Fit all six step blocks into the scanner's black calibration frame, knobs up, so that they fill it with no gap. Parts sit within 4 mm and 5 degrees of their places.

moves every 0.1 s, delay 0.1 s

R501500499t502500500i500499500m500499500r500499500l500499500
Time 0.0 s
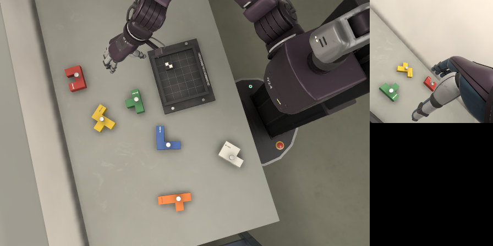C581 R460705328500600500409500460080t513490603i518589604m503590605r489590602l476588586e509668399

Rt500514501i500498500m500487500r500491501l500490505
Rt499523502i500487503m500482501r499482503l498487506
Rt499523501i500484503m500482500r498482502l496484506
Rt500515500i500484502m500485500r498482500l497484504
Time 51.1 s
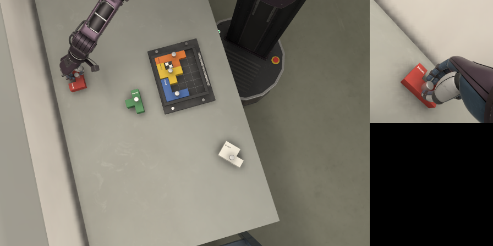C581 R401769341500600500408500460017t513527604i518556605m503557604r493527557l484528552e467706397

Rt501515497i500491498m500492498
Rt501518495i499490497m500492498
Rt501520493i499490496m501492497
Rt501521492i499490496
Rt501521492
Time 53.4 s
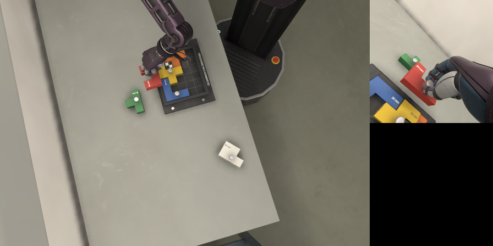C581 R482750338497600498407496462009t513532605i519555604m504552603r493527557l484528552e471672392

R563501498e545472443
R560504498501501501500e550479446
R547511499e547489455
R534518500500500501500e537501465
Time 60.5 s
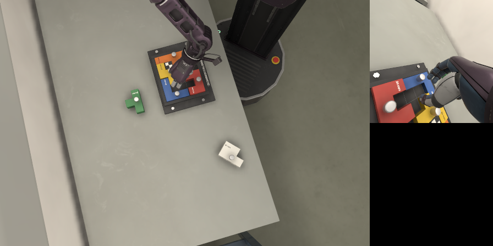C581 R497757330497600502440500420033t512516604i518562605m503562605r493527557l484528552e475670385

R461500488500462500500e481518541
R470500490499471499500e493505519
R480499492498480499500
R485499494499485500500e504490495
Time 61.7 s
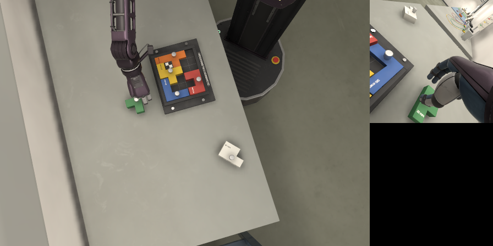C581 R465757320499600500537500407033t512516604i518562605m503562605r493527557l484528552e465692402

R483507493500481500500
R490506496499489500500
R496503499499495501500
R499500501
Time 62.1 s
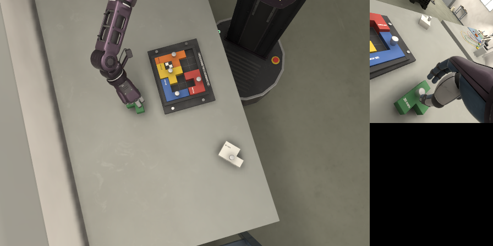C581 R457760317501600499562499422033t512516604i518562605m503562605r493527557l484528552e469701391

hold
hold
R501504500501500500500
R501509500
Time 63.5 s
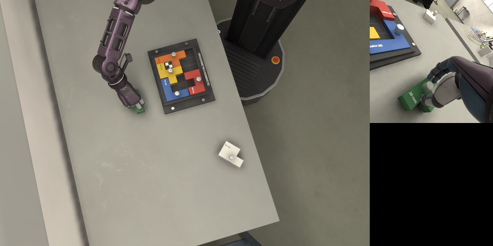C581 R457768317500600500563500422033t512516604i518562605m503562605r493527557l484528552e470706389

Rt500515499i500492499m500490497
Rt500515499i500491499m500490497
Rt502516497i500490497m500490496
Rt502516496i500491498m500492497
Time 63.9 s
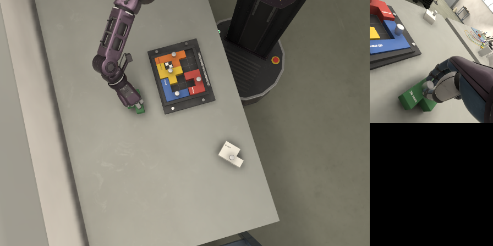C581 R457768317500600500563500422011t512529604i518554604m503552603r493527557l484528552e470706389

Rt502519494i500491497m500492497
Rt502520493i499490497m501492497
Rt502521493
Rt502521492i499489496
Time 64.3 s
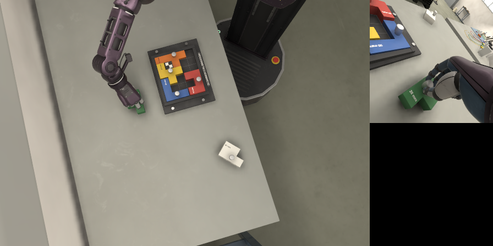C581 R457768317500600500563500422008t513531605i519555605m503550603r493527557l484528552e470706389

hold
Rt501520492
hold
R502499501500501500500
R505493502500504500500
R510484503500508500500
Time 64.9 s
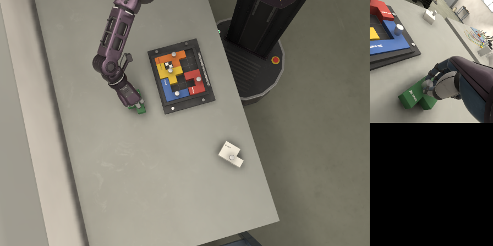C581 R457768317500600500562500421008t513532605i520555605m503550603r493527557l484528552e470706389

R517470506500517501500e485469530
R524460509500524501500
R527466510499526501500e492455529
R527478509499525500500
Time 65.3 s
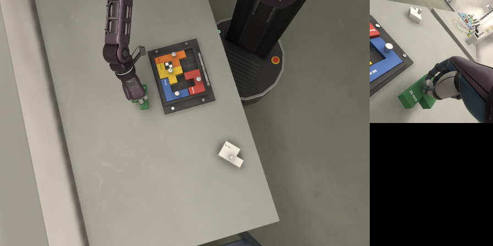C581 R465755320498600500534501406008t513532605i520555605m503550603r493527557l484528552e465689403

R525485509500524499500
R525488509501524499500e503471506
R525493509501524500500e501487504
R524497508500524500500e499501503
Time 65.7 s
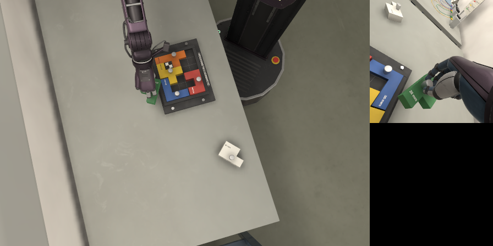C581 R474751323498600502505502400008t513532605i520555605m503550603r493527557l484528552e465679405

R524499508500525501500e499507499
R530498510501531501500e501507490
R537498512500538501500e506503476
R538498512500539501500e510500466
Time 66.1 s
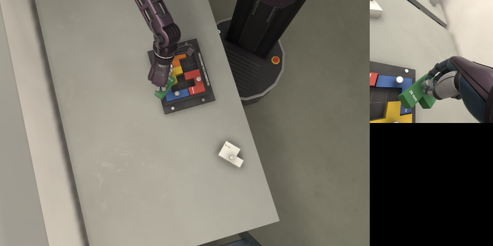C581 R485751328498600503464502407008t513532605i520555605m503550603r493527557l484528552e465680405

R535500511500536501500e516495458
R528507509501529501500e518492459
R519512507501521501500e518494465
R511513504501512500500e513497477
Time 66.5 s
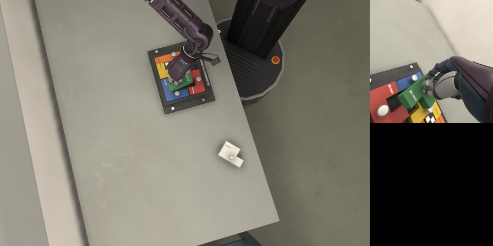C581 R499753332498600504423501436008t513532605i520555605m503550603r493527557l484528552e473678386

R505510502501505500500e508499487
R502505501e504499494
hold
hold
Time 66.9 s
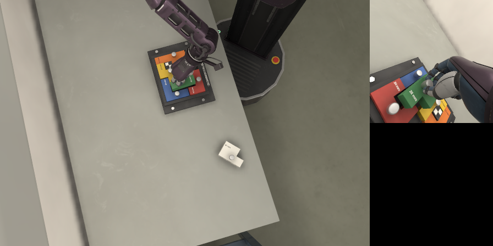C581 R500756332499600505420502439008t513532605i520555605m503550603r493527557l484528552e475678382

hold
R502500501500502500500
R502502501501505501500e506496492
R502504500501505501500
R502504499501503501500e507496492
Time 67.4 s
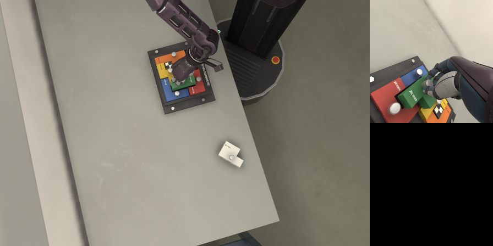C581 R500757333498600505418502443008t513532605i520555605m503550603r493527557l484528552e476677381

Re505496495
hold
hold
hold
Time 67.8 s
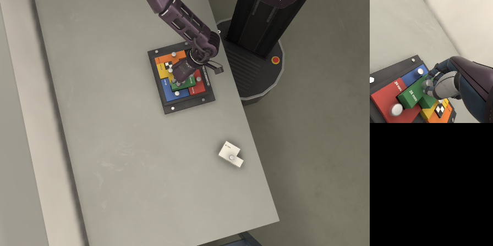C581 R500759332498600506417502444008t513532605i520555605m503550603r493527557l484528552e478676378

hold
R501499501
Re502495499
R501500501e506491496
R501501500e505493496
R502501500e503498497
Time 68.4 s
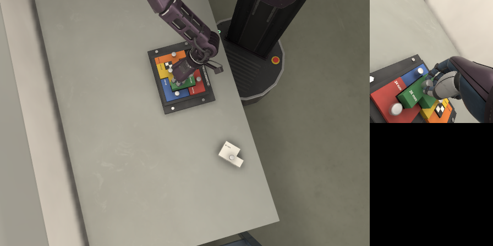C581 R500759333498600506417502444008t513532605i520555605m503550603r493527557l484528552e479674378

R501501500e501501499
R501502501e501501499
R501502501e499502500
R502501500e500502499
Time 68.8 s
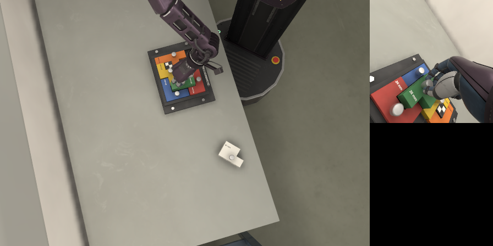C581 R500760332498600506417502444008t513532605i520555605m503550603r493527557l484528552e479674377

R501501500
R501502501
R501502501
R501502501
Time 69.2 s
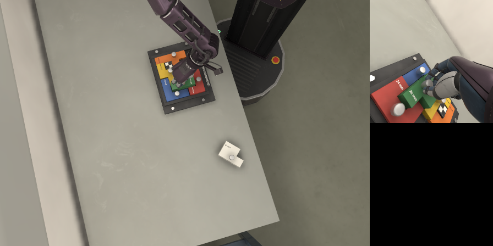C581 R500762332498600506417502444008t513532605i520555605m503550603r493527557l484528552e479675376

R501502500
R502502500
R502503501
R502504501
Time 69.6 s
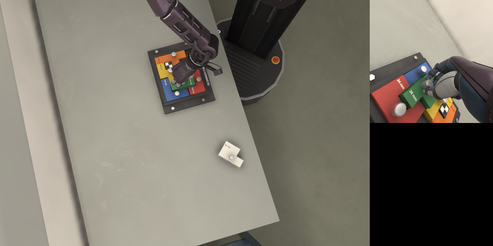C581 R500763332498600506417502444008t513532605i520555605m503550603r493527557l484528552e479677376

R502504500
R501503500
R501503500
hold
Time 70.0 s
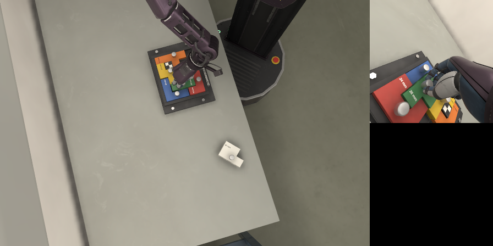C581 R500765332498600506417502444008t513532605i520555605m503550603r493527557l484528552e479678375

hold
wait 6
Rt501489500i500505499m500505499
Rt504489500m501505499
Rt506489499i499505499m501505499
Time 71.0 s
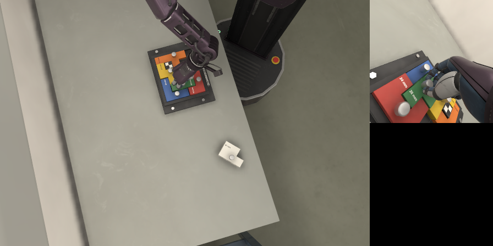C581 R500766333498600506417502444016t514527605i520558604m504553602r493527557l484528552e479679375

Rt502487499i500507500m501505499
Rt497491500i499504501m500508501
Rt495495500i499501501m499508502
Rt496500500i498499501m499504502
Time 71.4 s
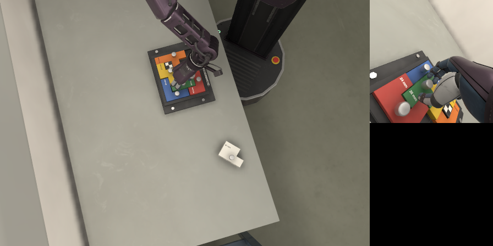C581 R500766332498600506417502444035t514515604i520563604m504561603r493527557l484528552e479679375

Rm499501502
Rm500500502
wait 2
R502494500
R503487499500499500500
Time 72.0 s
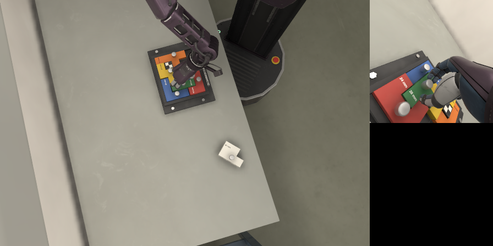C581 R500766333498600506417502444033t513516604i518562605m504562605r493527557l484528552e479679375

R506484492500497500500
R511484483500494500500
R519490471499489500500
R526496461499485500500e517499480
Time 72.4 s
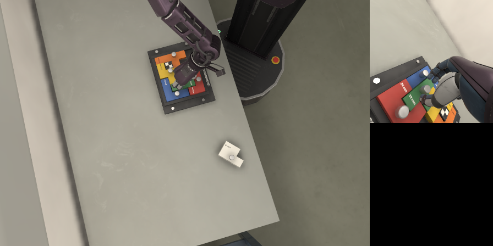C581 R504759327498600506421502439033t513516604i518562605m504562605r493527557l484528552e482675373

R530499454499483499500e523502475
R533500450499482499500e525505474
R535500448498481499500e521515477
R534499448498480499500e516525481
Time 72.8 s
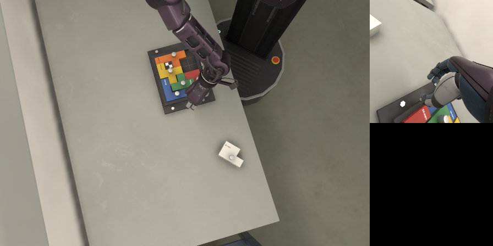C581 R514759310498600505436502423033t513516604i518562605m504562605r493527557l484528552e490676365

R534499447498480499500e514536483
R533500447498480499500e521532481
R533501448498481499500
R533500449498481499500
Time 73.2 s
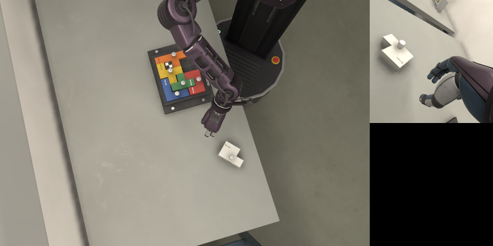C581 R528759288498600503460502408033t513516604i518562605m504562605r493527557l484528552e498688356

R530499455498483498500
R525499462498486498500e532522488
R517499474498490499500e524521492
R510500484498494500500e516516496
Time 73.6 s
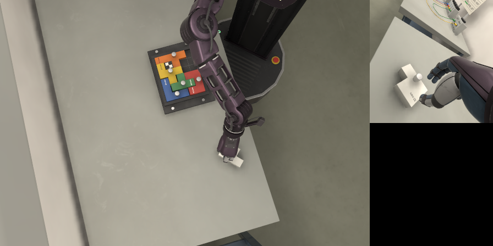C581 R541759268500600501484501401033t513516604i518562605m504562605r493527557l484528552e513696349

Re507508498
R501500498
hold
hold
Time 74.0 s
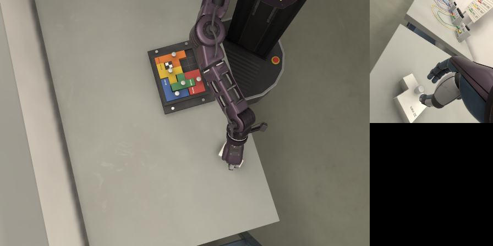C581 R543759264500600500489500401033t513516604i518562605m504562605r493527557l484528552e517700347

hold
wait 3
R500500500
hold
hold
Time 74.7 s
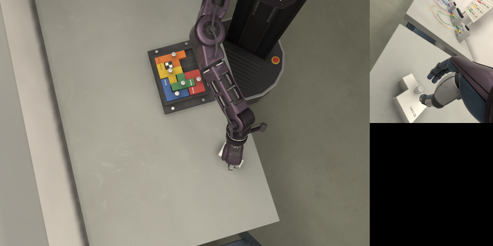C581 R543759264500600500489500401033t513516604i518562605m504562605r493527557l484528552e517700347

R501499501
R501502501
R501506501
R501512500
R501516500500499500500e504518501
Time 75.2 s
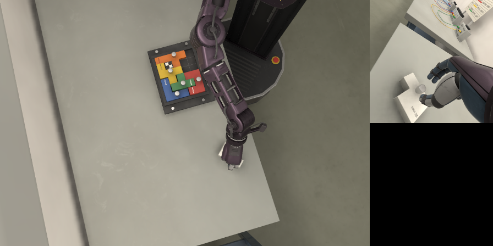C581 R543762264500600500489500401033t513516604i518562605m504562605r493527557l484528552e518702347

R502516501e503520502
R501512501e503515501
R501506501e502508500
hold
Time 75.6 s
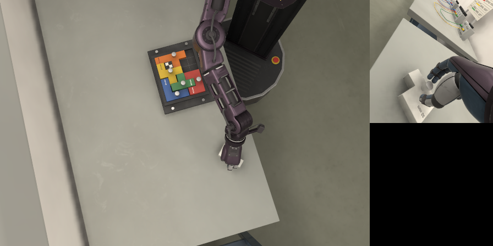C581 R543767264500600500490500400033t513516604i518562605m504562605r493527557l484528552e519708348

R500500501
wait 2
Rt500511500i500495501m499495501
Rt500514500i501492499m500490497
Rt500514500i500491499m500490497
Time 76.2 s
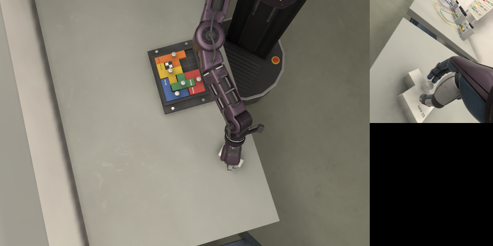C581 R543767264500600500490500401031t513518604i518561605m503562606r493527557l484528552e519708348

Rt501515498i500490498m500490496
Rt502517496i499492498m500492497
Rt503521493i499491497m500492497
Rt502521492m501492497
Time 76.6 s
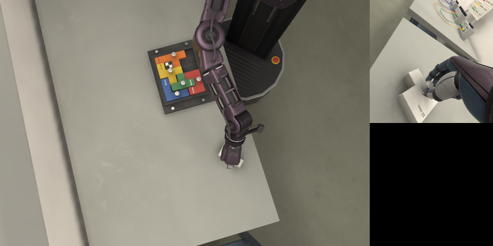C581 R543767264500600500490500401010t513529605i519554605m503551602r493527557l484528552e519708348

Rt502522492
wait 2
R501493500i499490497
R500485502500499500500e492498502
R498470509500494500500
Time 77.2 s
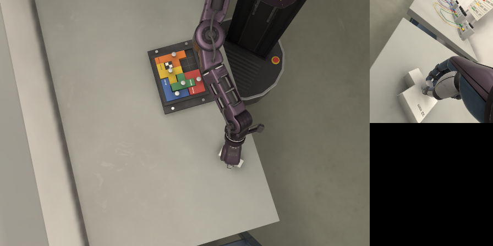C581 R543766264500600500490500400009t513531605i518555605m503551603r493527557l484528552e518708348

R494459518501487500500
R489455530501478500500
R485460541501471500500
R482473549502465501500
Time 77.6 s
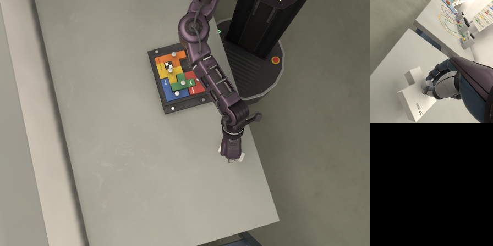C581 R540752271500600501508501400009t514531605i518555605m503551603r493527557l484528552e505702352

R480485553502461501500
R480494554502459500500
R480497556503458501500e467505534
R481498555502459501500e473505532
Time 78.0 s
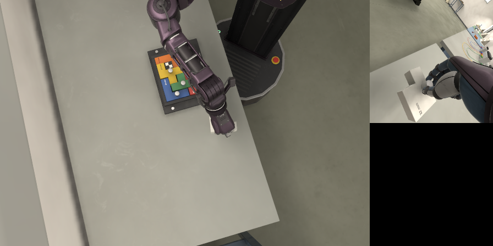C581 R532746292498600501558503419009t514531605i518555605m503551603r493527557l484528552e485701367

R481498554502460501500e477501530
R481499555502460501500e481499527
R481498555502459502500e483493526
R481498555501459502500e485482523
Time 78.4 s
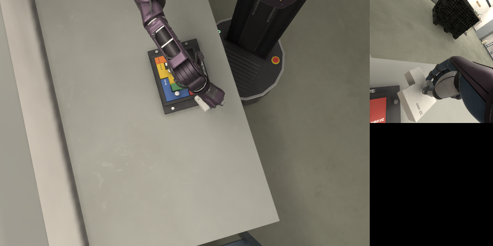C581 R523746315494600501593506464009t514531605i518555605m503551603r493527557l484528552e475702380

R481498554501459502500e487473521
R481501555501459502500
R481504554501460502500
R483512548501465501500
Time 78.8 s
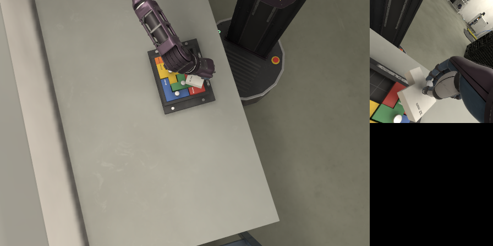C581 R514746338492600496597509523009t514531605i518555605m503551603r493527557l484528552e469695391

R486518540501471501500
R491518528501479501500e501468503
R495512517500487501500e503468498
R498504509500494501500e502484499
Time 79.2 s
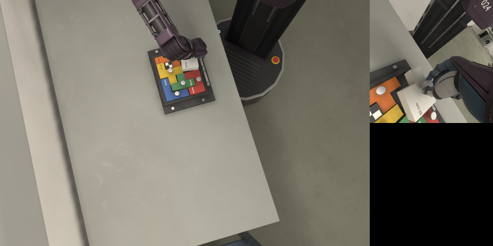C581 R508754355493599493577510562009t514531605i518555605m503551603r493527557l484528552e467685396

R501501504e500496501
hold
hold
hold
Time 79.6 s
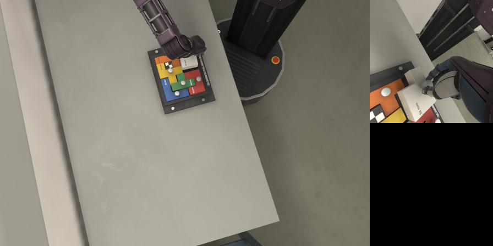C581 R507755357493599493575510565009t514531605i518555605m503551603r493527557l484528552e467684396

hold
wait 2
R502498500
hold
hold
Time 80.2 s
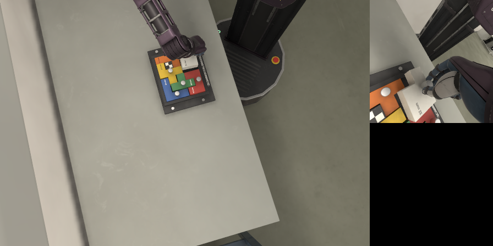C581 R508754356493599493575510565009t514531605i518555605m503551603r493527557l484528552e467684396

hold
R501500501498498499500
R501501501497497498500e499500503
R501502501498497497500e500497501
R501503500498498498500
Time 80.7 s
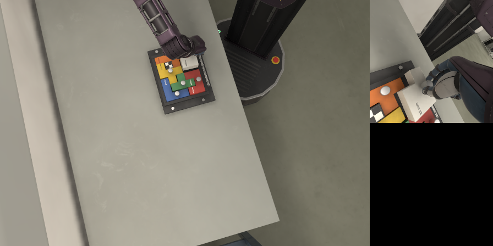C581 R507755357495599490574510567009t514531605i518555605m503551603r493527557l484528552e467684397

R501502500
hold
hold
hold
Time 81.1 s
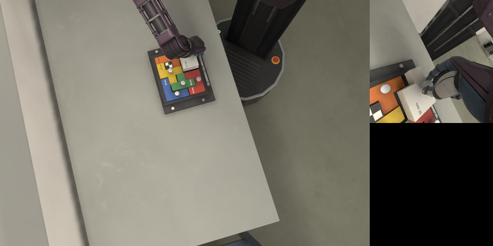C581 R507756356497599489573510568009t514531605i518555605m503551603r493527557l484528552e467684397

hold
hold
R502499500499499500500
R502500500
R501501500
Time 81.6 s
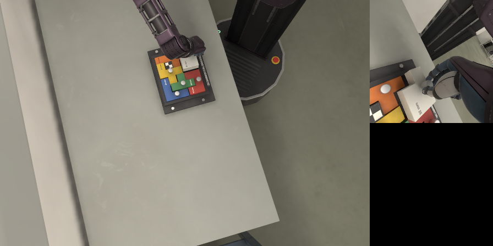C581 R508757356497599489573510568009t514531605i518555605m503551603r493527557l484528552e467684397

R501502501
hold
R502501500
R502501500
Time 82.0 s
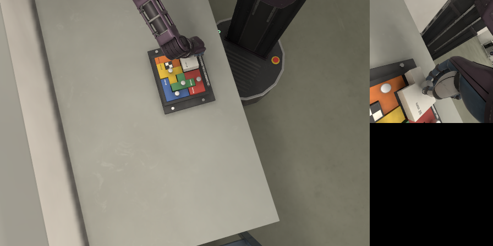C581 R507758357497599488572510568009t514531605i518555605m503551603r493527557l484528552e467685397

R501502500e501499498
R501501501e501497499
R501501500
R501501500
